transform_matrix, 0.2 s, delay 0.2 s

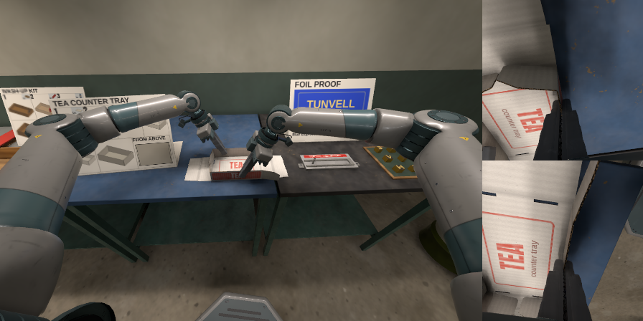R 563 44 39, -6 42 -91, -99 -14 0, 1. L 692 141 37, 6 -42 -91, 99 14 1, 1. Base. Head 6 43. Camera 139 9 510, 72 7 -69, 10 -100 0
right matrix: 0.127 -0.990 -0.064 0.563 -0.897 -0.142 0.418 0.044 -0.423 0.004 -0.906 0.039; gripper: 0.001
left matrix: -0.127 0.990 0.065 0.692 0.898 0.142 -0.417 0.141 -0.422 0.005 -0.907 0.037; gripper: 0.001
base: 0.000 0.000 0.000
head: 0.097 0.750

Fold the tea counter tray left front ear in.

right matrix: 0.142 -0.988 -0.053 0.560 -0.906 -0.151 0.394 0.035 -0.398 -0.007 -0.917 0.049; gripper: 0.034
left matrix: -0.126 0.990 0.059 0.691 0.898 0.139 -0.418 0.141 -0.422 0.001 -0.906 0.037; gripper: 0.000
